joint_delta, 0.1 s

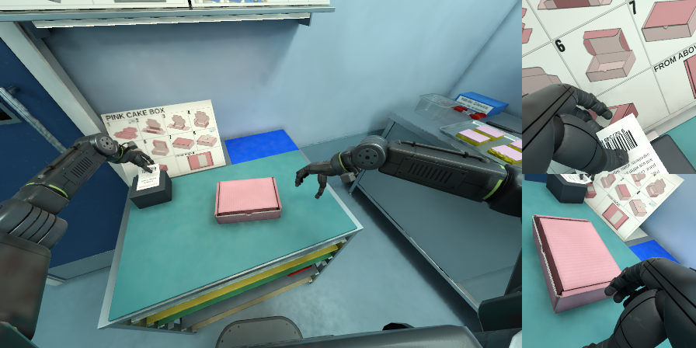R joints 88 68 -96 116 97 -45 5, 463 -184 1025, -17 19 -97, 74 67 0, 58, tips 13 4 105, 18 75 105, 3 75 105, -11 75 102, -23 77 91. L joints 69 43 -65 43 83 -56 15, 673 394 959, -8 -34 -94, -95 -24 17, 24, tips 13 -26 106, 18 -79 106, 3 -46 106, -11 -45 103, -23 -74 92. Torso joints 780. Base. Head -5 46. Camera 134 -7 1451, 69 -6 -72, -9 -100 0

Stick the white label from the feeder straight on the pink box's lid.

R500500500500500500500501t500500500i500500500m500500500r500500500l500501500 L500499500499500501500485t500492497i500501500m500502498r500488500l500501500 B500500500 E499500
